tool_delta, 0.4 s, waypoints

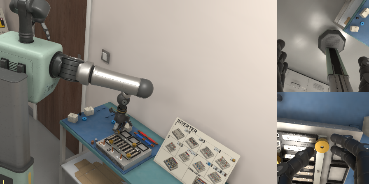R 39 1149 1525, 0 100 -1, 55 1 83, 28, tips 0 -24 145, 23 22 147, 0 22 147, -23 99 132. L -524 692 1795, 0 100 0, 94 0 -33, 126, tips 0 76 145, 23 -74 147, 0 -74 147, -23 -74 147. Base. Camera 1239, 7 49 87, 99 -14 0

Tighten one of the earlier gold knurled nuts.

R500500494500500500498t500501500i500499500m500500500r500502498 L500500500 B500500500
